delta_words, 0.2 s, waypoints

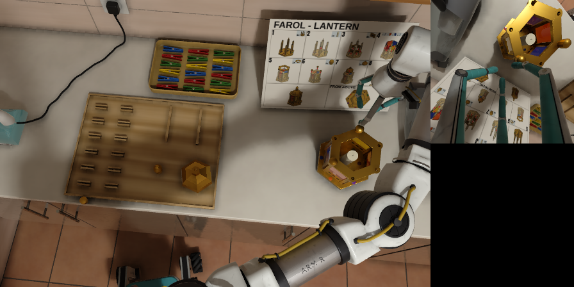R 411 946 462, 0 100 1, -100 0 -3, 34, tips 0 -19 200, 30 14 202, -16 9 200. Base. Camera 2041, 0 93 36, 100 0 0

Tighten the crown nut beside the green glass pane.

R right 1 up 1 near 6 tipaway 0 open 30t500493500i529511499m494504500 B500500500
